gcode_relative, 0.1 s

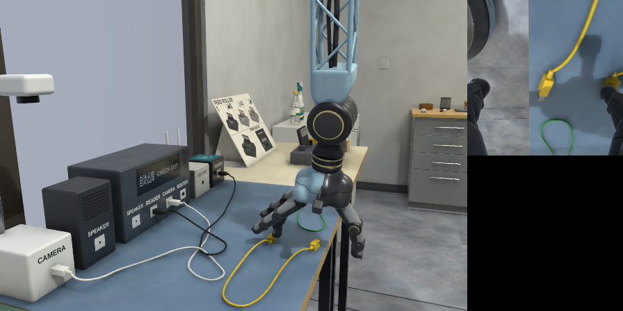R 517 -146 21, 6 -23 -97, 96 -25 12, 149, tips 0 -86 176, 30 125 157, 0 86 178, -30 125 157. Camera 603 678 382, 11 -97 -21, -99 -11 -1

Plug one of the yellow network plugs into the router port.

G91 G1 X0.3 Y0.2 Z2.3 A0.1 B0.4 C-0.1 S134.5
M100 (middle) 0.0 -1.1 0.0
